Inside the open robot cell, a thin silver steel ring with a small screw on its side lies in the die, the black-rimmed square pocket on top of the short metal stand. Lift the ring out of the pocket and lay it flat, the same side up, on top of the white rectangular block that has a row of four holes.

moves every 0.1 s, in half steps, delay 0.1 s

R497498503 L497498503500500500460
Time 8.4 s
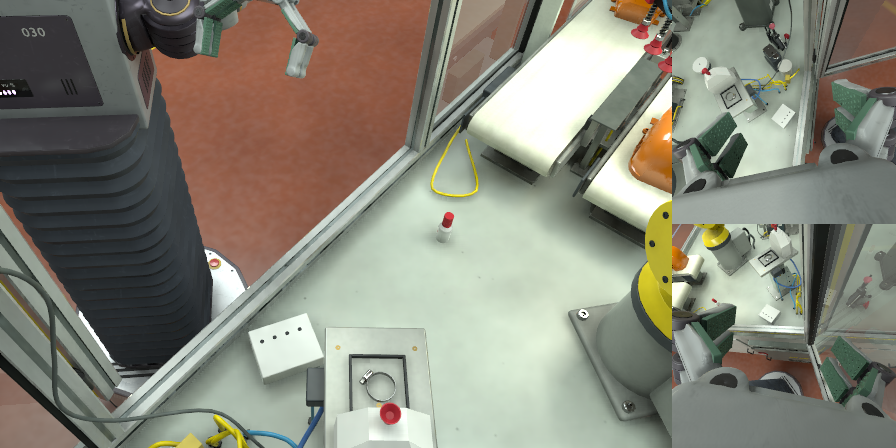C554 R382626373567568472434538435112e249591424 L474618401480576439405500531112e501623522

L502510487499494499460
L510532466499482499460
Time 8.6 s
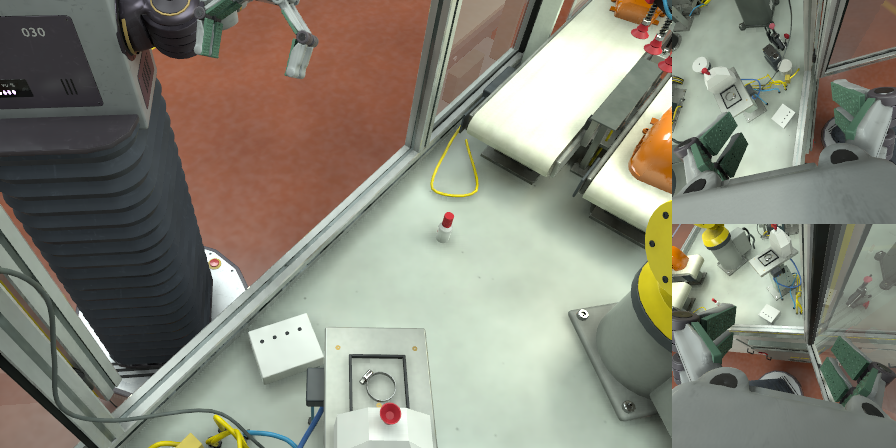C554 R382626373567568472434538435112e249591424 L475619399481576438404500530099e501623522

L516548447499474496464
L522556433497468494500
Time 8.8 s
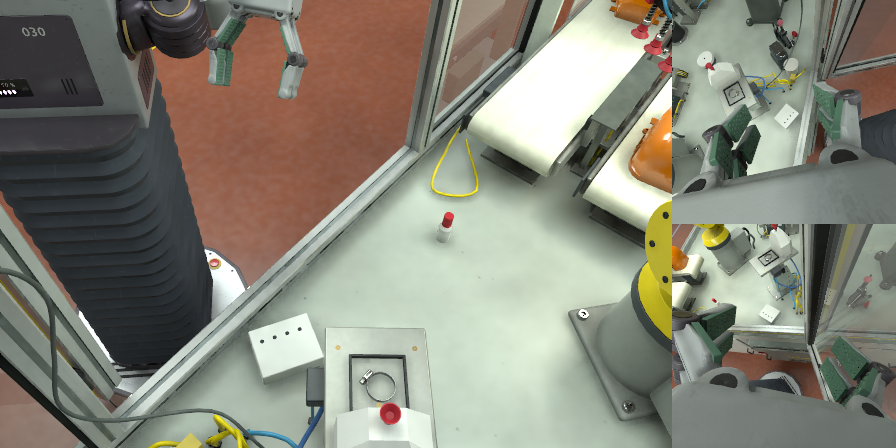C554 R382626373567568472434538435112e249591424 L477624393488576437402501520063e500619521

L527558429496466496500
L531556430496468496500e504456463
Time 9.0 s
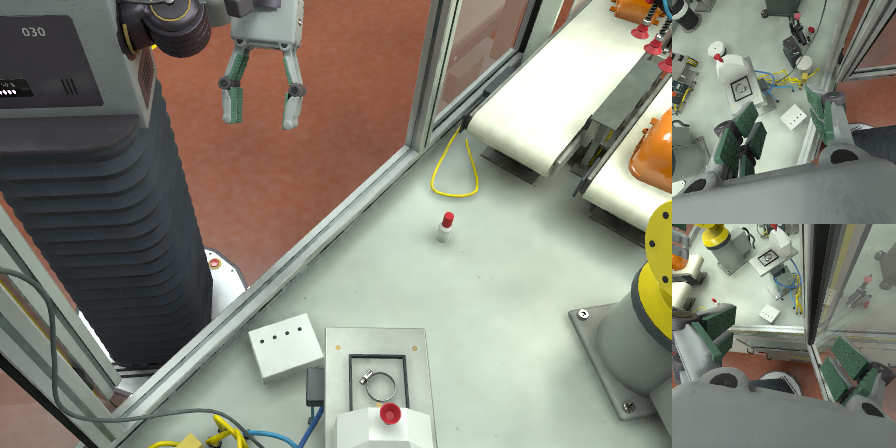C554 R382626372567568472434538435112e249591424 L480631385497576435400503508064e500613518

L532554435495470494500e507460455
L534552439493470495500e502454452
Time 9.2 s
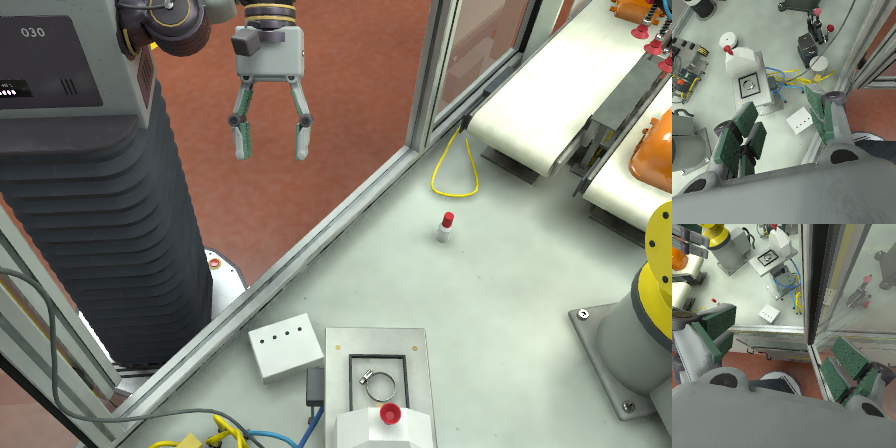C554 R382626372567568472434538435112e249591424 L484638377506575435400505496064e501609513

L535548443492470497500e499452449
R496496504 L532546446490472495500
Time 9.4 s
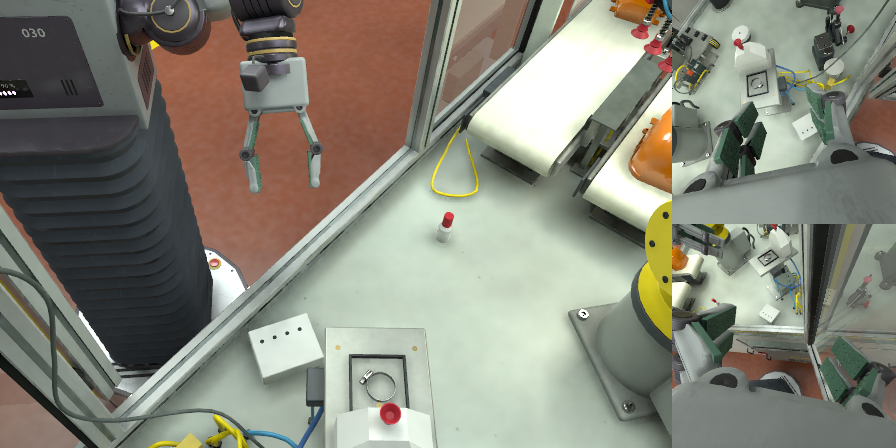C554 R382626372567568472434538435112e249591424 L488644371514574434401505485064e501604507

L532544446492474494500
L533542448493474495500
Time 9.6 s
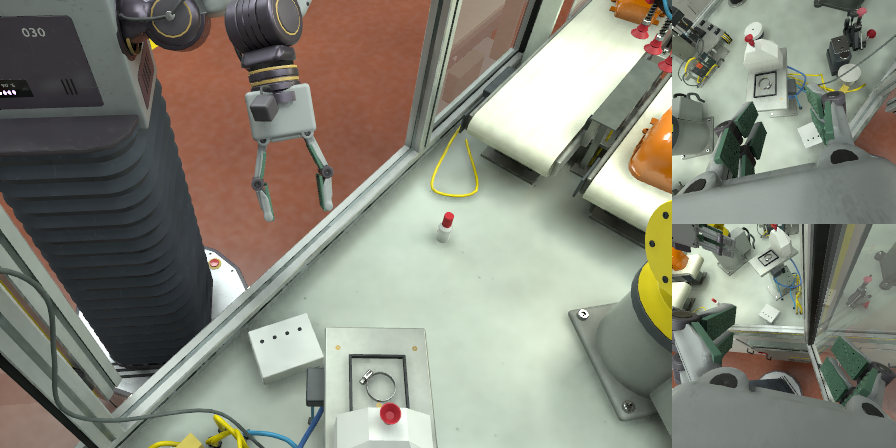C554 R382626373567568471434538435112e249591425 L492649364522572434403507475064e501599500

L533542448492474497500
L533544450489476497500
